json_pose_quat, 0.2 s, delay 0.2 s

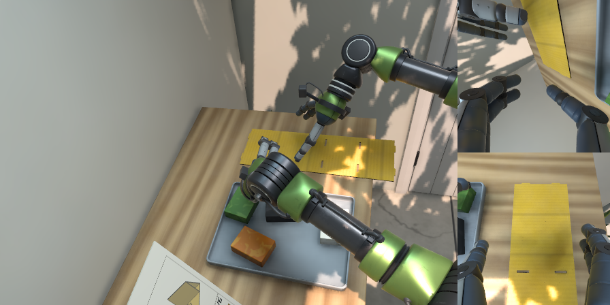R 694 15 85, 49 30 -82, 58 -81 5, 126, tips 0 -75 146, 12 74 147, -12 74 147. L 707 149 109, 66 -67 -35, 17 59 -79, 36, tips 0 27 146, 12 -26 147, -12 -26 147. Base. Camera 219 551 774, 59 -38 -71, -67 -73 -16
{"right": {"position": [0.694, 0.015, 0.085], "rotation": [0.070, -0.906, -0.299, -0.291], "gripper": 0.126, "thumb": [0.000, -0.075, 0.146], "index": [0.012, 0.074, 0.147], "middle": [-0.012, 0.074, 0.147]}, "left": {"position": [0.707, 0.149, 0.109], "rotation": [0.353, -0.089, 0.818, -0.446], "gripper": 0.036, "thumb": [0.000, 0.027, 0.146], "index": [0.012, -0.026, 0.147], "middle": [-0.012, -0.026, 0.147]}, "base": [0.000, 0.000, 0.000]}

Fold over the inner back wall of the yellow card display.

{"right": {"position": [0.695, 0.014, 0.077]}, "left": {"position": [0.708, 0.148, 0.102], "thumb": [0.000, 0.027, 0.145], "index": [0.012, -0.026, 0.146], "middle": [-0.012, -0.026, 0.146]}}
